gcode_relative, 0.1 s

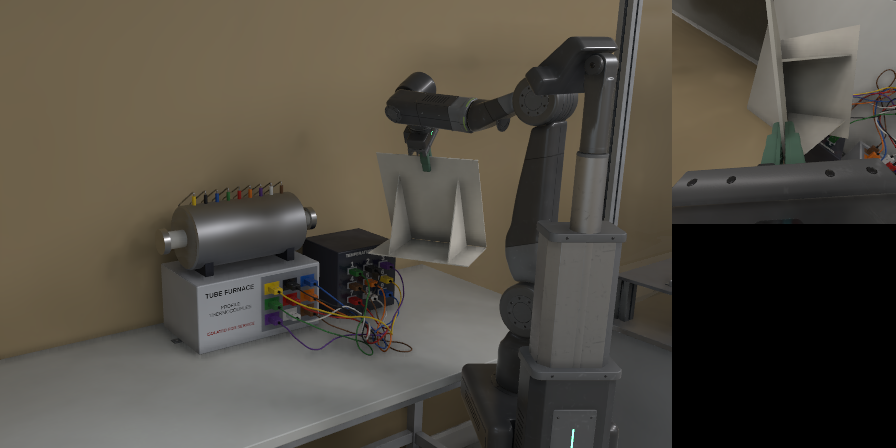R 463 183 449, 44 -22 -87, -78 38 -49, 3. Base. Camera -1397 473 781, 97 -3 -25, -3 -100 1

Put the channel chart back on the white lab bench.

G91 G1 X-6.9 Y-6.3 Z-2.4 A0.1 B-0.2 C-6.0 S0.0
